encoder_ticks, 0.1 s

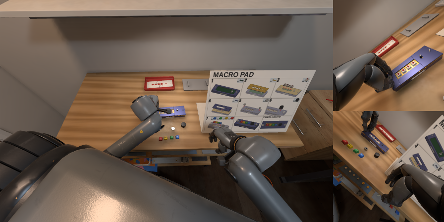R joints -5 45 -42 143 13 -75 29, 370 -101 53, -5 -3 -100, 85 52 -5, 31, tips 17 23 123, 26 71 125, 6 71 125, -13 40 67. L joints -13 25 -27 131 -15 -82 56, 443 219 42, 6 -3 -100, -92 -39 -5, 13, tips 17 -32 124, 25 -62 125, 6 -62 125, -13 -40 66. Torso joints 633. Head 22 56. Camera 116 26 596, 52 21 -83, 37 -93 0
1990,2556,1573,3680,2194,1198,2372,31,17,23,123,26,71,125,6,71,125,-13,40,67,1898,2336,1738,3536,1881,1119,2689,13,17,-32,124,25,-62,125,6,-62,125,-13,-40,66,633,2297,2685

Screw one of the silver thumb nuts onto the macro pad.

1990,2555,1572,3680,2193,1198,2373,31,17,23,124,26,70,125,6,70,125,-13,40,66,1931,2256,1715,3488,1773,1014,2803,14,17,-32,124,25,-62,125,6,-61,125,-13,-40,66,633,2297,2685
